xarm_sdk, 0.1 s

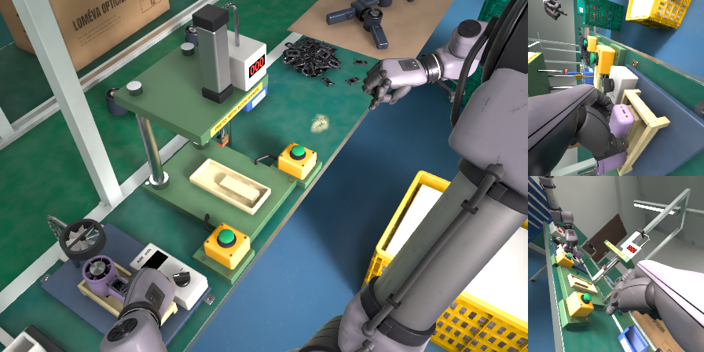R 359 -201 182, 47 40 -79, 42 69 59, 0, tips 30 74 64, 19 32 118, 5 44 74, -11 40 66, -27 38 60. L 458 424 63, 69 13 -71, -12 99 6, 30, tips 15 -23 124, 22 -68 125, 5 -69 125, -12 -43 56, -28 -40 50. Base. Camera 43 564 838, 41 -51 -75, -78 -63 0
right.set_servo_cartesian([358.7, -200.6, 181.6, 143.0, 9.2, 141.9])
right.set_gripper_position(0)
right.move_thumb(29.6, 74.1, 64.4)
right.move_index(19.2, 32.4, 117.7)
right.move_middle(5.0, 43.7, 74.3)
right.move_ring(-11.3, 39.7, 66.0)
right.move_little(-27.1, 37.7, 59.6)
left.set_servo_cartesian([458.5, 423.6, 62.5, 175.0, 44.2, -176.8])
left.set_gripper_position(269)
left.move_thumb(15.0, -23.0, 124.2)
left.move_index(22.4, -68.1, 125.1)
left.move_middle(5.0, -68.6, 124.9)
left.move_ring(-11.8, -42.9, 55.9)
left.move_little(-27.7, -40.0, 50.3)
base.move(0.0, 0.0, 0.0)

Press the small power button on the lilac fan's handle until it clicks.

right.set_servo_cartesian([358.8, -200.9, 181.7, 143.0, 9.2, 141.9])
right.move_thumb(21.6, 45.1, 80.4)
right.move_index(20.3, 43.5, 123.3)
right.move_middle(5.0, 43.7, 74.2)
right.move_ring(-11.2, 39.8, 65.9)
right.move_little(-26.9, 37.9, 59.7)
left.set_servo_cartesian([458.4, 423.6, 60.5, 174.9, 44.1, -176.9])
left.set_gripper_position(152)
left.move_thumb(15.0, -22.0, 124.2)
left.move_index(22.4, -68.1, 126.1)
left.move_middle(5.0, -68.6, 125.9)
left.move_ring(-11.7, -43.0, 55.9)
left.move_little(-27.3, -39.4, 51.1)
base.move(0.0, -0.1, 0.0)
